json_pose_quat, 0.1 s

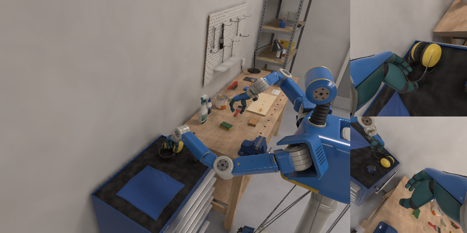R 475 -123 1295, 0 0 -100, 100 0 0, 36, tips 15 22 124, 21 72 126, 4 73 126. L 763 170 1068, -1 0 -100, -94 35 1, 37, tips 15 -21 124, 21 -73 125, 4 -73 125. Base. Camera 140 1193 2059, 43 -73 -53, -85 -52 2
{"right": {"position": [0.475, -0.123, 1.295], "rotation": [0.001, -0.707, -0.707, 0.001], "gripper": 0.036, "thumb": [0.015, 0.022, 0.124], "index": [0.021, 0.072, 0.126], "middle": [0.004, 0.073, 0.126]}, "left": {"position": [0.763, 0.170, 1.068], "rotation": [0.003, 0.570, -0.821, -0.003], "gripper": 0.037, "thumb": [0.015, -0.021, 0.124], "index": [0.021, -0.073, 0.125], "middle": [0.004, -0.073, 0.125]}, "base": [0.000, 0.000, 0.000]}

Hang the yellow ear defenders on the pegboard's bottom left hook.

{"right": {"position": [0.474, -0.125, 1.295], "rotation": [0.000, -0.707, -0.707, 0.001], "gripper": 0.037, "thumb": [0.015, 0.021, 0.125], "index": [0.021, 0.073, 0.126]}, "left": {"position": [0.773, 0.164, 1.063], "rotation": [0.000, 0.568, -0.823, 0.001]}}
